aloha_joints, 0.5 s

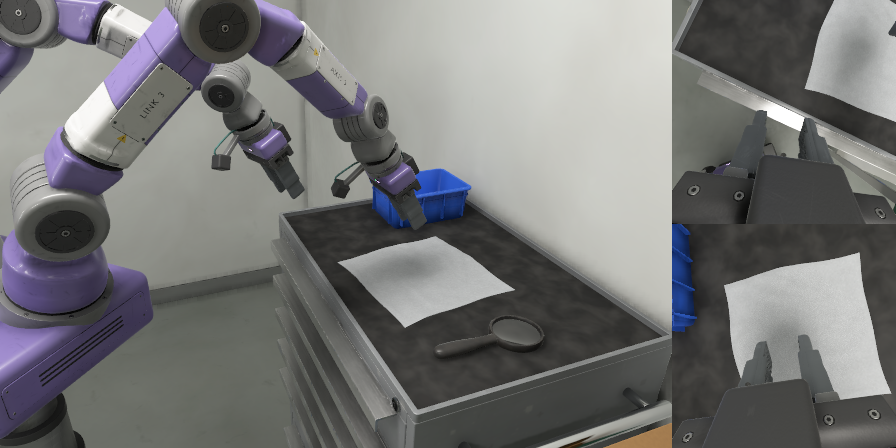R joints 36 23 0 99 -44 22 37, 462 -531 119, 38 -31 -87, -65 -76 -1, 31. L joints -58 57 -3 78 -29 39 46, 403 -310 165, 37 -26 -89, -49 -87 5, 36. Torso joints 335. Camera -426 -787 547, 82 38 -44, 41 -91 -1
[-1.011, 0.998, -0.044, 1.366, -0.512, 0.678, 0.808, 0.38, 0.629, 0.396, 0.005, 1.731, -0.768, 0.378, 0.641, 0.32, 0.335]

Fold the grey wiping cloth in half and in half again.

[-1.032, 1.281, -0.068, 1.118, -0.592, 0.517, 0.770, 0.33, 1.041, 0.333, 0.186, 1.880, -0.519, 0.312, 0.187, 0.32, 0.335]
